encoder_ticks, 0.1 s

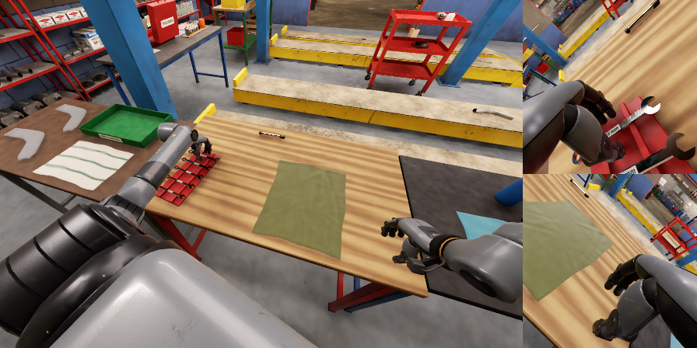R joints 65 87 -80 126 -122 40 -135, 455 -160 144, 0 0 -100, 91 42 0, 50, tips 17 13 124, 27 80 125, 6 80 124, -16 80 121. L joints 4 46 10 75 50 -54 -10, 530 608 29, 0 1 -100, -99 -14 0, 40, tips 17 -19 124, 26 -75 125, 6 -75 125, -13 -41 67. Torso joints 779. Base. Camera 116 41 650, 55 34 -76, 52 -85 0
2783,3041,1142,3485,658,2503,516,50,17,13,124,27,80,125,6,80,124,-16,80,121,2095,2573,2160,2903,2615,1438,1935,40,17,-19,124,26,-75,125,6,-75,125,-13,-41,67,779,0,0,2048

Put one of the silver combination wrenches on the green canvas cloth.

2783,3041,1142,3485,658,2503,516,50,16,13,124,26,80,125,6,80,124,-16,80,121,2095,2573,2160,2904,2615,1438,1935,30,17,-25,124,26,-70,125,6,-70,125,-13,-41,66,779,0,0,2048
